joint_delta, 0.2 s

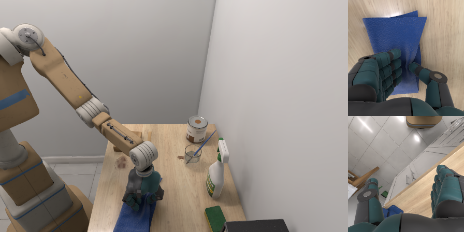R joints 55 15 62 18 -115 -81, 661 -242 1107, 0 0 -100, 0 100 0, 156, tips 0 -96 181, 43 93 184, 14 93 184, -14 93 184, -43 93 184. L joints 41 15 58 16 -98 -145, 624 280 942, 0 -2 -100, 86 52 -1, 21, tips 0 22 178, 43 -24 182, 14 -24 182, -14 -24 182, -43 -24 182. Torso joints 689. Camera 982 -21 1757, -48 61 -63, 75 65 6

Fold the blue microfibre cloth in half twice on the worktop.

L499500500505496495482t500486495i500507499m500507499r500507499l500507499
